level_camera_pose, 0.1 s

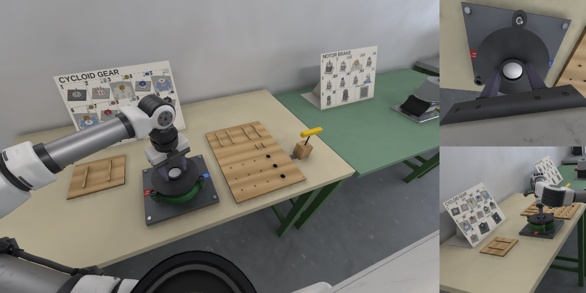R -143 456 335, 0 100 0, 76 0 65, 53. Base. Camera 535, 0 72 70, 100 0 0
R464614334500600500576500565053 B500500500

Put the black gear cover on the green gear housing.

R464615334500600500576500565043
